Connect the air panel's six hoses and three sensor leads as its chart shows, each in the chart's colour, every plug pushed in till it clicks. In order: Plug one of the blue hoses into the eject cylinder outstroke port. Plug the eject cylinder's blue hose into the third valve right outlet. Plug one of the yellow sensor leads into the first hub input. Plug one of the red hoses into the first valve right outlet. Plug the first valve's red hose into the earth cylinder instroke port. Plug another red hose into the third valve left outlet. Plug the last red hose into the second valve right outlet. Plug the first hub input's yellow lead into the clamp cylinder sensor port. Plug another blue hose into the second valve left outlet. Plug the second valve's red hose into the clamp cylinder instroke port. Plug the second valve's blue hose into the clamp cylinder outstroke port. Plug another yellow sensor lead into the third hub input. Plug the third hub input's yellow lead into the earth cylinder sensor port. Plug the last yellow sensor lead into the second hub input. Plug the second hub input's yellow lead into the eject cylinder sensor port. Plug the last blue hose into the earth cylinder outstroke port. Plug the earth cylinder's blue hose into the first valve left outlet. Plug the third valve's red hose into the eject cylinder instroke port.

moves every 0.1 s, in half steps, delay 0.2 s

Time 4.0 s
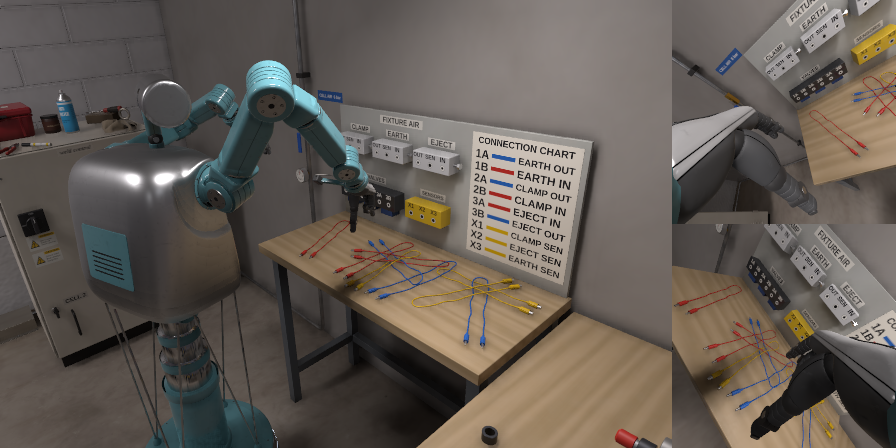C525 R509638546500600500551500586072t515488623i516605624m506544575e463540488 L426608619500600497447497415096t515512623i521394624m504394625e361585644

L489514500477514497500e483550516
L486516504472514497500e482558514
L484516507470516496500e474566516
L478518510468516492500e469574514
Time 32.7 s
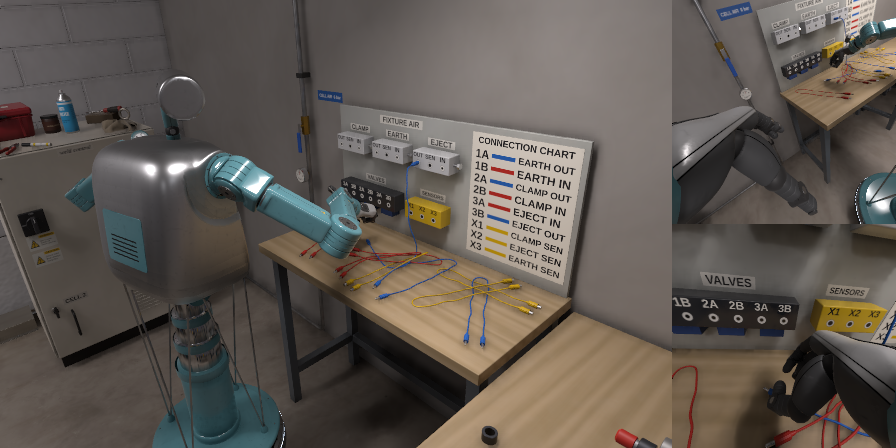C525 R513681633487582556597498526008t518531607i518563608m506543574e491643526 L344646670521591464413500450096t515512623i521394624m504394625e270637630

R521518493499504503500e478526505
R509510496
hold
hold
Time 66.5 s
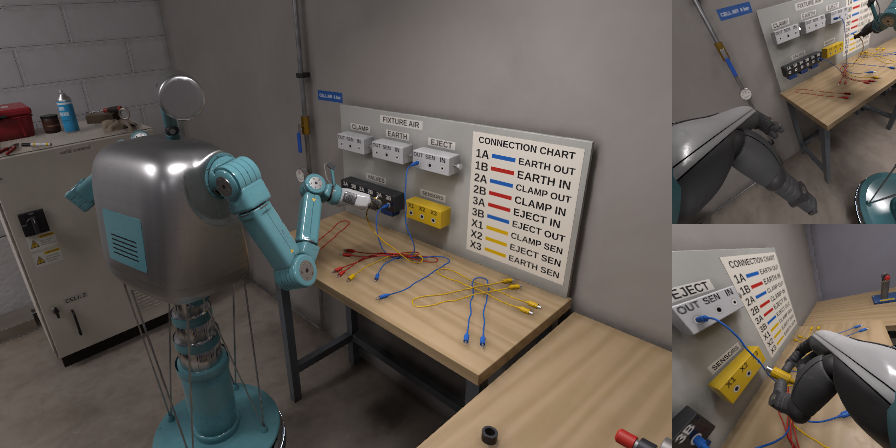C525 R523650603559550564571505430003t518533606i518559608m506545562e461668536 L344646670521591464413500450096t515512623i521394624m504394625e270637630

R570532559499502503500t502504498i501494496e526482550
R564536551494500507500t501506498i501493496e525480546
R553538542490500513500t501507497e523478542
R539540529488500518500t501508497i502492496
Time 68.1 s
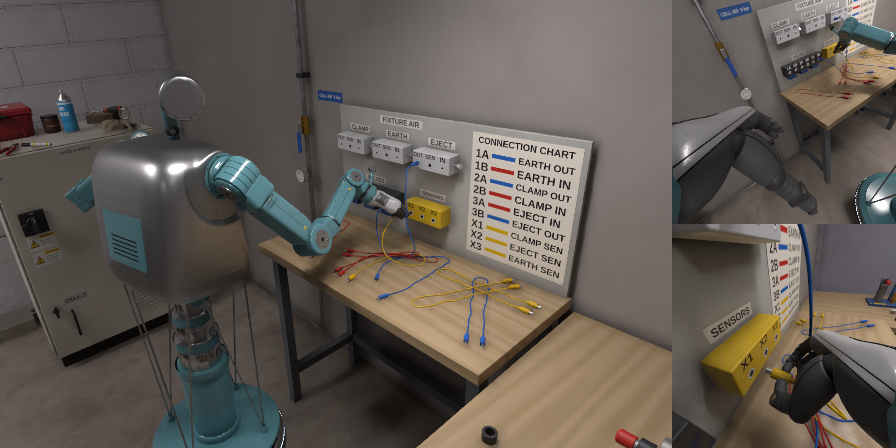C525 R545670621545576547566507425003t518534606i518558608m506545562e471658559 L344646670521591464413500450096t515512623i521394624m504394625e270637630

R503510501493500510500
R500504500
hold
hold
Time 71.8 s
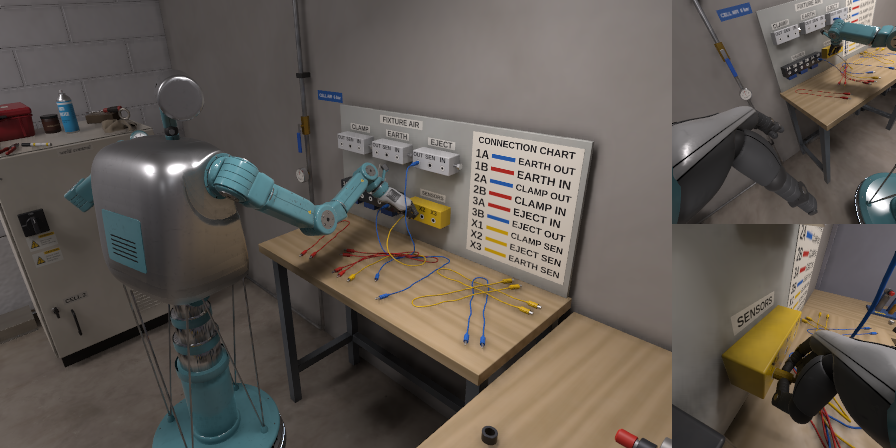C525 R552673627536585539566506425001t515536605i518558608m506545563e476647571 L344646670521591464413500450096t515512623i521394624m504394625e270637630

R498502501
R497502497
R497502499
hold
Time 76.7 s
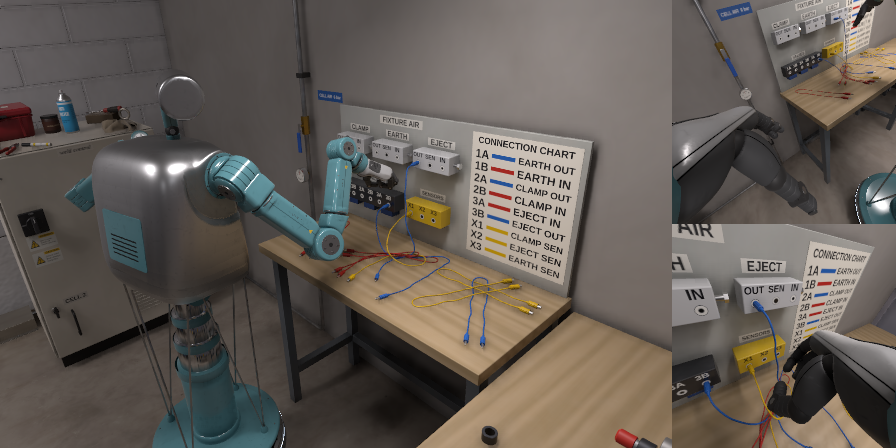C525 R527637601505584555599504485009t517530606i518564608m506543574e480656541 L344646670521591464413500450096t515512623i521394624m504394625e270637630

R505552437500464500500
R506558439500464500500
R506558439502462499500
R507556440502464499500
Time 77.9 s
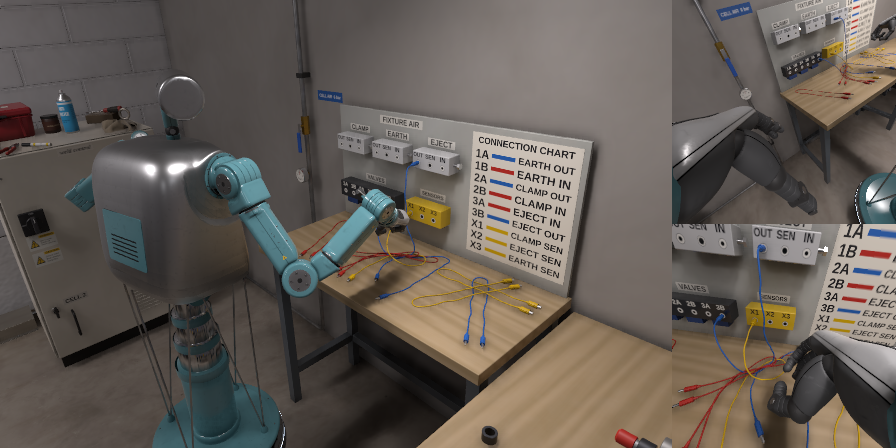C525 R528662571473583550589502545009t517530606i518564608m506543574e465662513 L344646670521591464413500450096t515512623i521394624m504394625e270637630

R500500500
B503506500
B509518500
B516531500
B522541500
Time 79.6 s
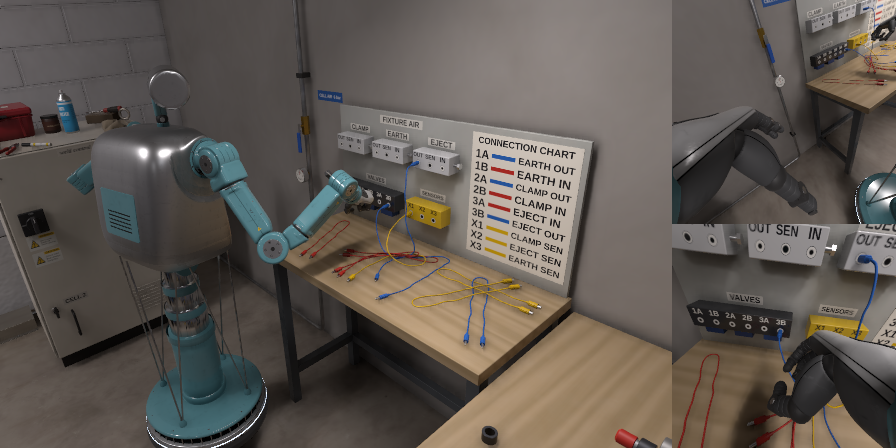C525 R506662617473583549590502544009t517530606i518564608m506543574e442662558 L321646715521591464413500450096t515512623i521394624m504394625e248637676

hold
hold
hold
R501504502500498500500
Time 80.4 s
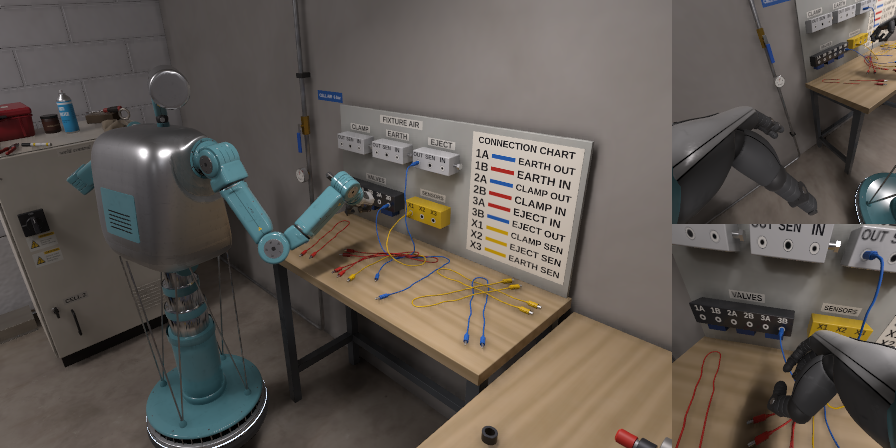C525 R506665618470583546586503551009t517530606i518564608m506543574e444662559 L321646716521591464413500450096t515512623i521394624m504394625e248637676

R502556514499454503500e530486518
R499558513503452501500e530484519
R498554510504452500500e530484519
R498546505505458498500
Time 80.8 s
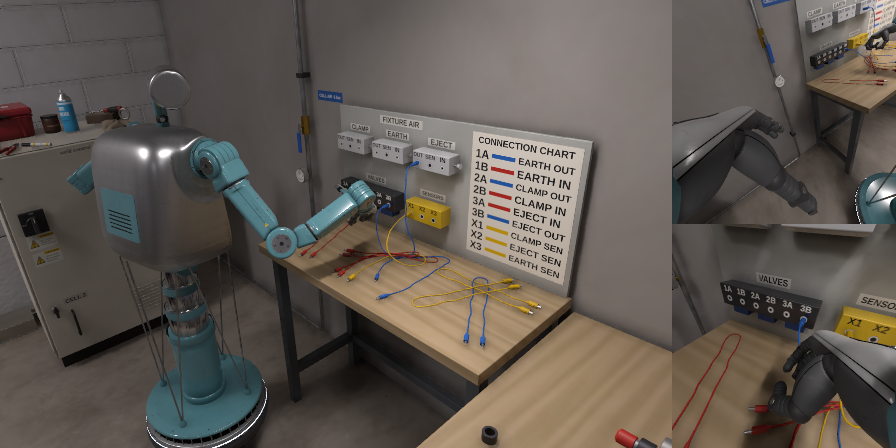C525 R506676620455583533565506575009t517530606i518564608m506543574e450659563 L321646716521591464413500450096t515512623i521394624m504394625e248637676

R497536503507466497500
R498526501508476499500
R498514501504486500500
hold
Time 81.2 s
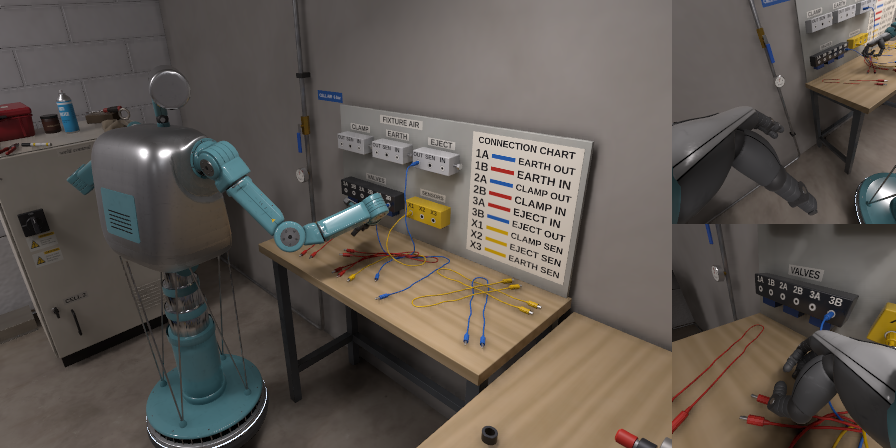C525 R505684621448582525544501590009t517530606i518564608m506543574e454657566 L321646716521591464413500450096t515512623i521394624m504394625e248637676

hold
R500500500
hold
hold
R500512500t500498501i500501500
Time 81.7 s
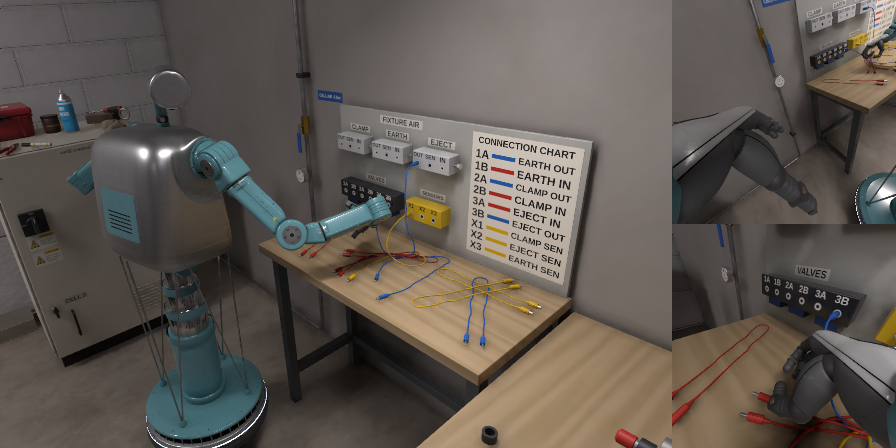C525 R505685621448582524542500591009t517530606i518564608m506543574e455656567 L321646716521591464413500450096t515512623i521394624m504394625e248637676

R500524500
R499538498i500501500
R499546498501500497500
R500544500
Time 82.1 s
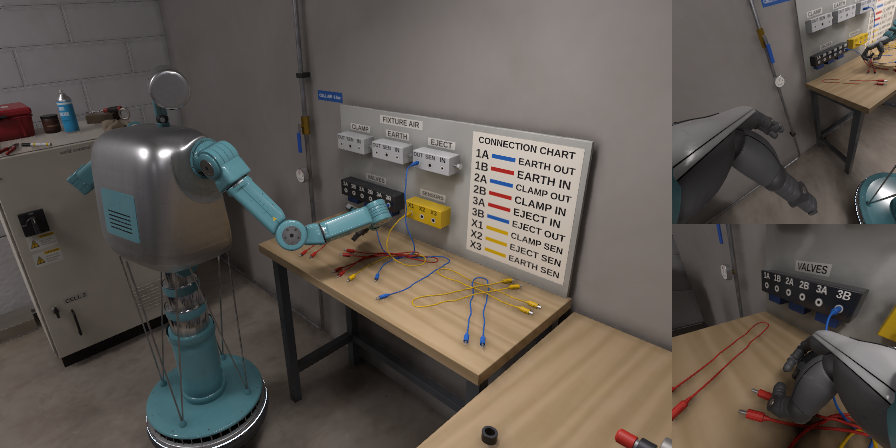C525 R505689621447582524542500591011t517529607i518565608m506543574e454657567 L321646716521591464413500450096t515512623i521394624m504394625e248637676

R500532500
R500516500
hold
hold
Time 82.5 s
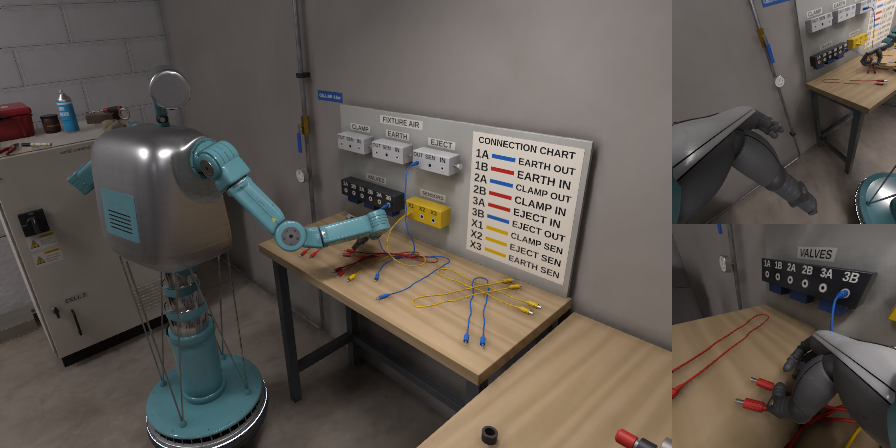C525 R505696621448582524542499591011t517528607i518565608m506543574e454658568 L321646716521591464413500450096t515512623i521394624m504394625e248637676

hold
R500510500
R498520501498502501500
R499528503
R498532501
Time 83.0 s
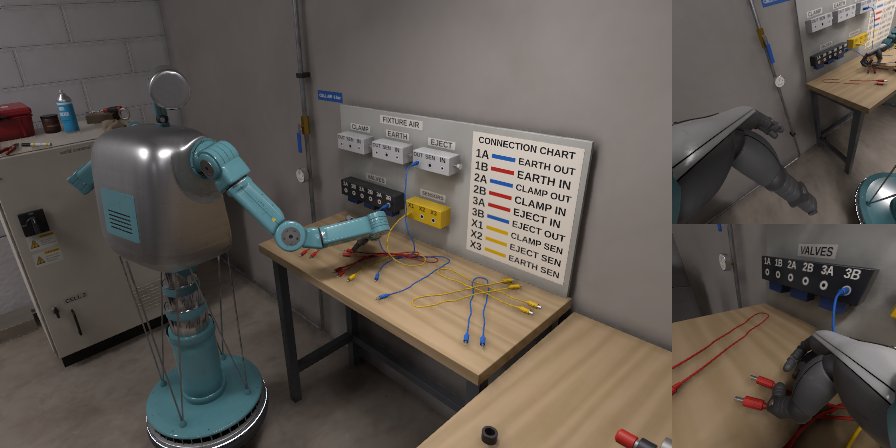C525 R505698621448582524543500591011t517528607i518565608m506543574e453658568 L321646716521591464413500450096t515512623i521394624m504394625e248637676

R495528502
R491522504
R484512507
R478506510
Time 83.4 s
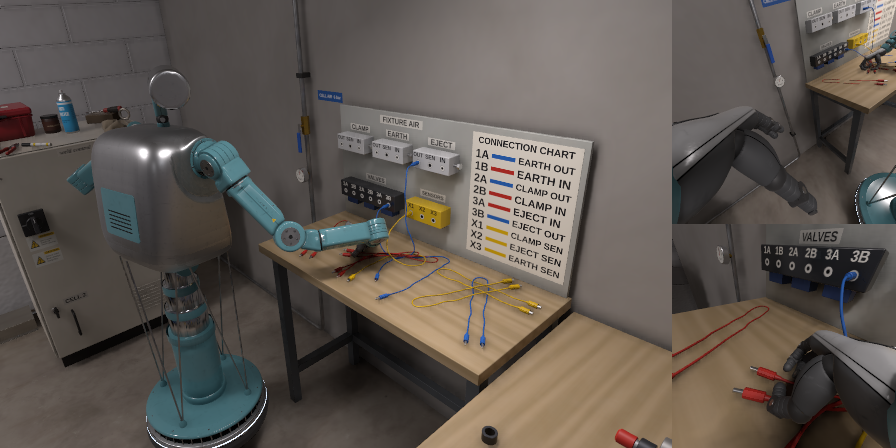C525 R504704621448582524543500590011t517528607i518565608m506543574e452659569 L321646716521591464413500450096t515512623i521394624m504394625e248637676

R478506510501500502500
R484506507
R489506505
hold
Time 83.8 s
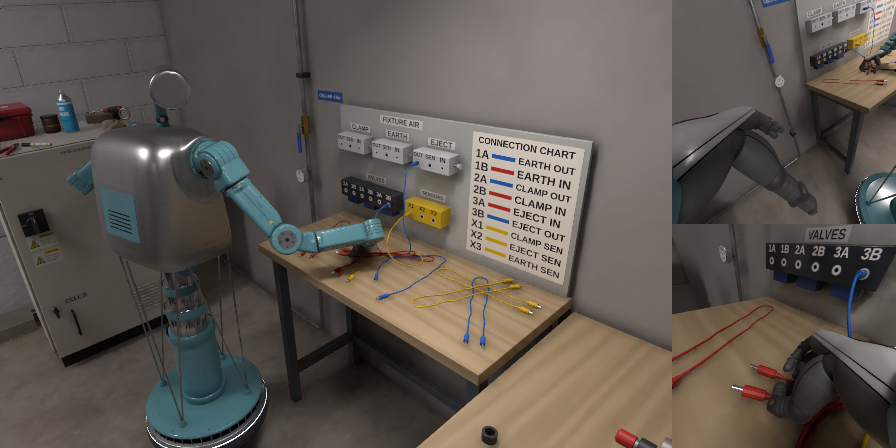C525 R500704623448582524543500590011t517529606i518565608m506543574e450661569 L321646716521591464413500450096t515512623i521394624m504394625e248637676

Rt501499500
Ri500501500
hold
Rt500499501
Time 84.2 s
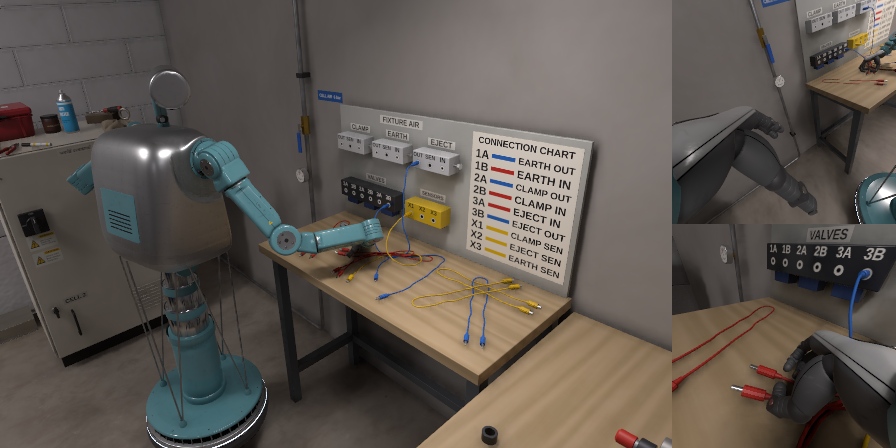C525 R500704623448582524543500590011t518528606i518565607m506543574e449661569 L321646716521591464413500450096t515512623i521394624m504394625e248637676

R496500502i499501501
R495494502t499499501
R489494505
R484496507
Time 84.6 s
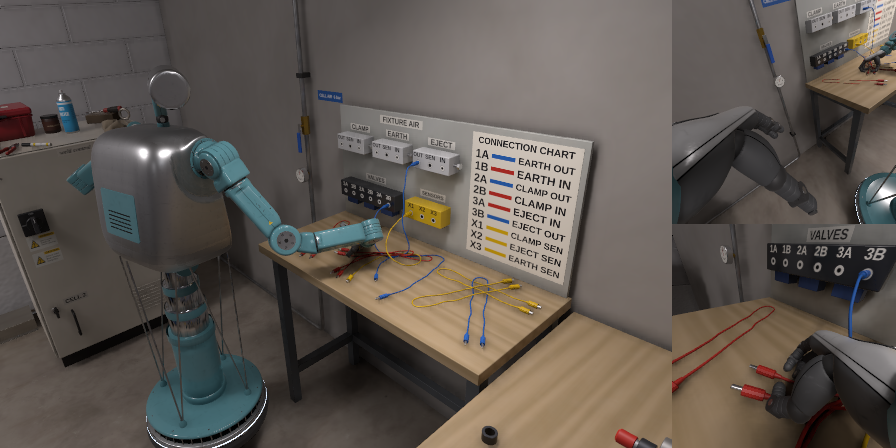C525 R499704623448582524543500590012t518528606i517566608m506543574e449661568 L321646716521591464413500450096t515512623i521394624m504394625e248637676

R482498508
R482500508
R487508506
R495512502
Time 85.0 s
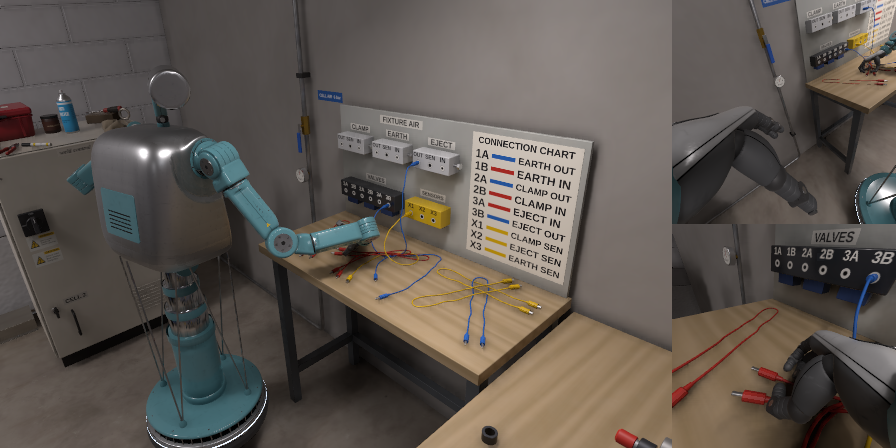C525 R496703625448582524543500590012t517528607i517566608m506543574e446663568 L321646716521591464413500450096t515512623i521394624m504394625e248637676

R498510501
hold
hold
R498502501t500500501i500499500
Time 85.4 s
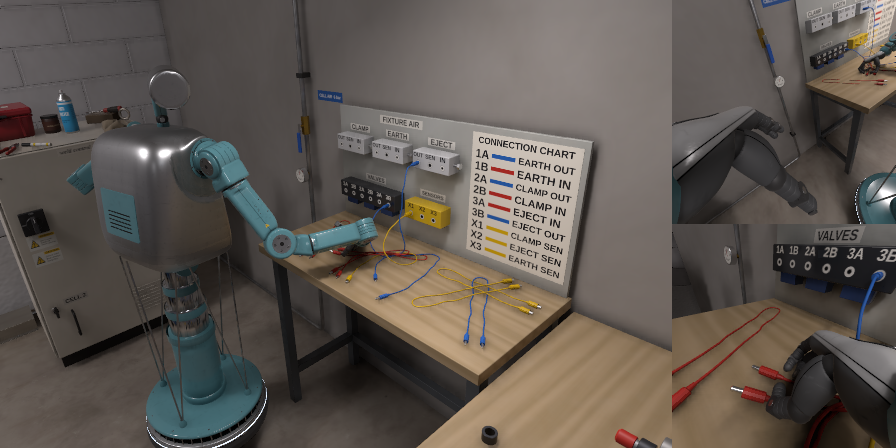C525 R495704625448582524543500590012t518528606i517566608m506543574e446663568 L321646716521591464413500450096t515512623i521394624m504394625e248637676

R496496502
R491494504
R485496506t500501500
R482500508
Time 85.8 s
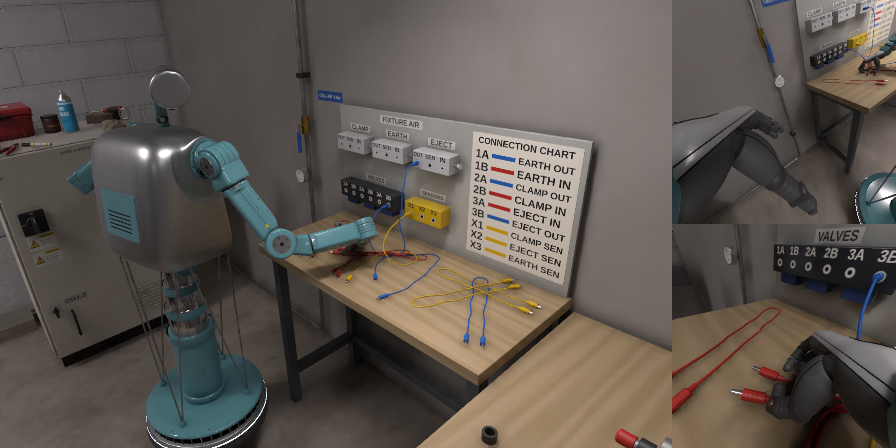C525 R494703626448582524543501590012t518528607i517565608m506543574e445664568 L321646716521591464413500450096t515512623i521394624m504394625e248637676

R484502507
R489508505
R495512504
R498510501
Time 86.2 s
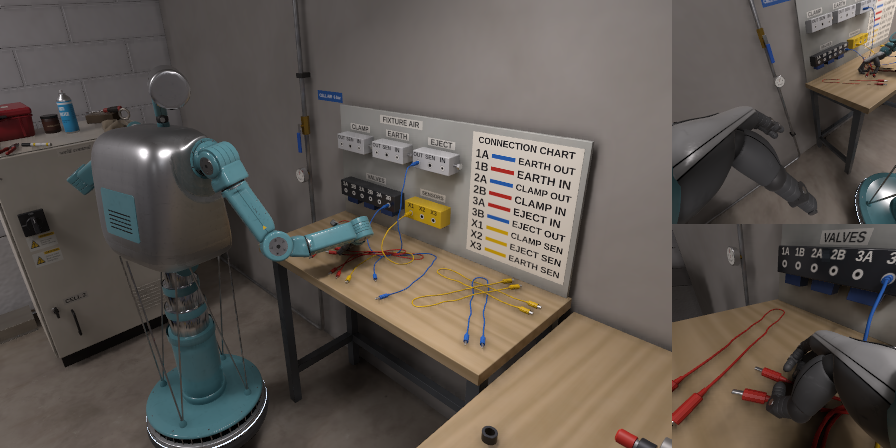C525 R491704627448582524543500590011t518529607i517565608m506543574e442665567 L321646716521591464413500450096t515512623i521394624m504394625e248637676

Rt499500500i500501500
hold
Rt499499500
hold
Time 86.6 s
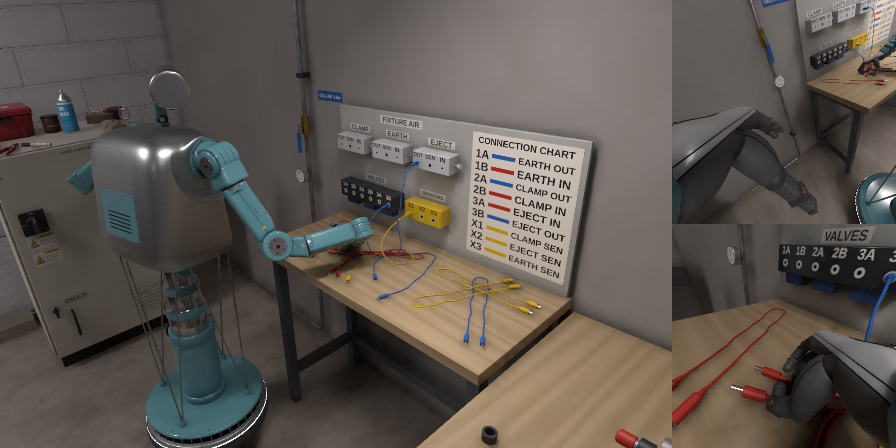C525 R491704627448582524543500590011t518529606i518565607m506543574e442665567 L321646716521591464413500450096t515512623i521394624m504394625e248637676

R498504501
R498498501
R495496502
R491494504t499499501
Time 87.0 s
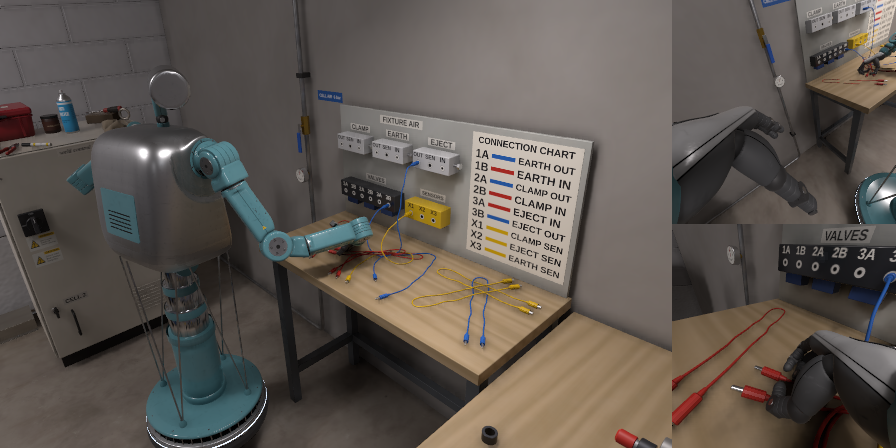C525 R491704627448582524543501590011t518528606i518566608m506543574e442665567 L321646716521591464413500450096t515512623i521394624m504394625e248637676

R487496506
R485500506
R489506505
R495510502
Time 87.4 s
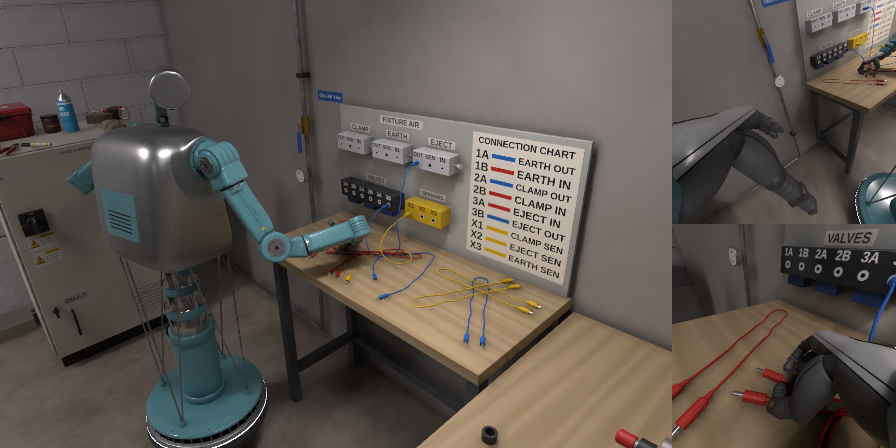C525 R489703628448582524543500590012t517528607i517566608m506543574e440666567 L321646716521591464413500450096t515512623i521394624m504394625e248637676

R498510501
R498508501t500500501
hold
hold
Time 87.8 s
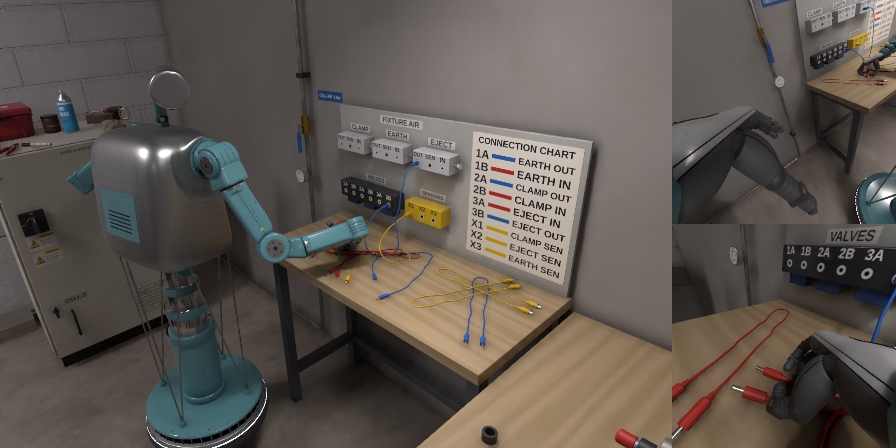C525 R489704628448582524543500590012t517528606i518566608m506543574e440666567 L321646716521591464413500450096t515512623i521394624m504394625e248637676

Rt500505500i500495500
hold
Ri500495500
Ri501495500
Ri501495500
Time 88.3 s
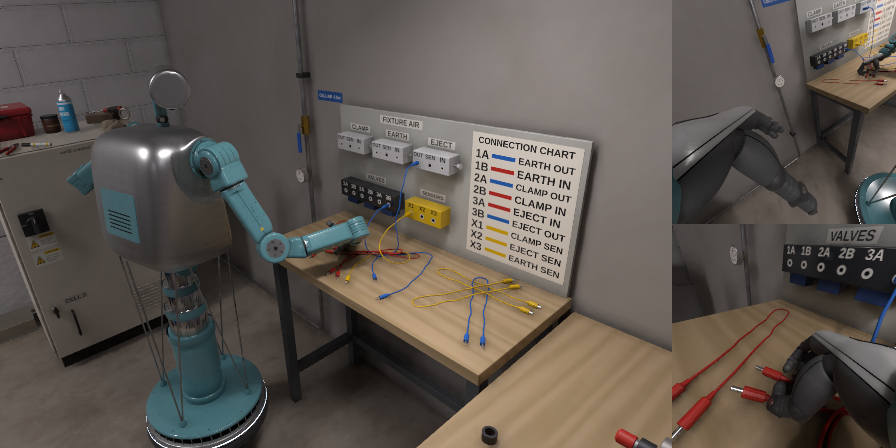C525 R488704628448582524543500590007t518531607i518562608m506543574e440666567 L321646716521591464413500450096t515512623i521394624m504394625e248637676

Rt500502500i501495500
Rt499503500i500495500
Rt499504500i500495500
Rt499504500i500495500
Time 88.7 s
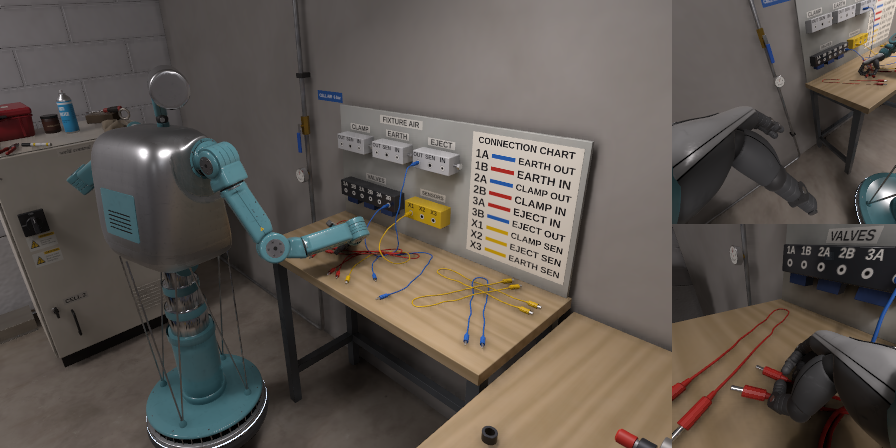C525 R488704628448582524543500590003t518532606i519557608m506543574e440666567 L321646716521591464413500450096t515512623i521394624m504394625e248637676

Rt499500500i500499500
Rt500504498i501496498m500500499
Rt500508496i501493496m500500497
Rt500510495i502491495
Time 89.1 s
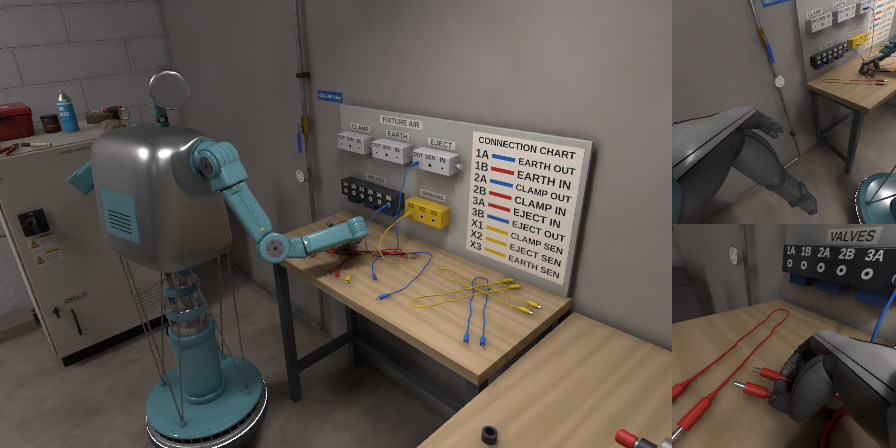C525 R488704629448582525543500590000t518533607i519554608m506543574e440666567 L321646716521591464413500450096t515512623i521394624m504394625e248637676

Rm500500497
Rm500500497
Rt500510495m500500497
hold
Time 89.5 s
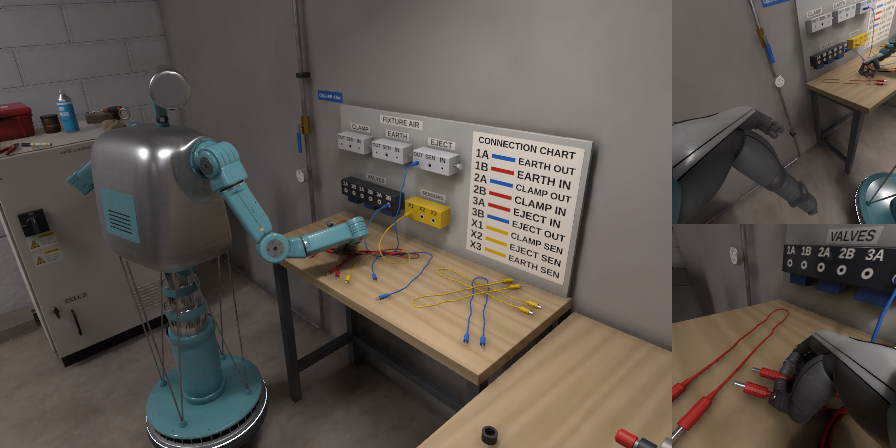C525 R488704628448582524543500590000t519534606i521555609m506544571e440666567 L321646716521591464413500450096t515512623i521394624m504394625e248637676

Rm500500497
hold
hold
Rt500509496m500500499
Rt500503498i499497496m500500502
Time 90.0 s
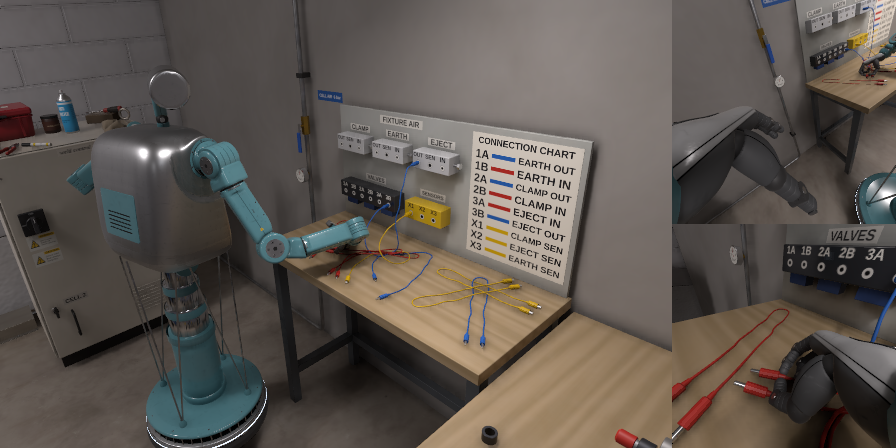C525 R488704628448582524543500590000t519534606i521555609m506544566e440666567 L321646716521591464413500450096t515512623i521394624m504394625e248637676

Rt499497500i498506498m500500506
Rt499494500i498511499m500500506
Rt499492501i498513501m500500506
Rt498493502i498507501
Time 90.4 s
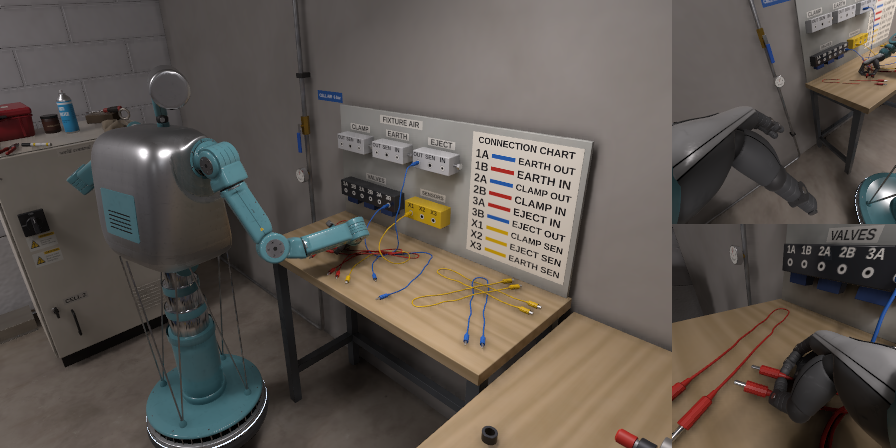C525 R488705629448582524543500590004t518533605i519560607m506543571e440666567 L321646716521591464413500450096t515512623i521394624m504394625e248637676

Rt498494502
hold
hold
hold
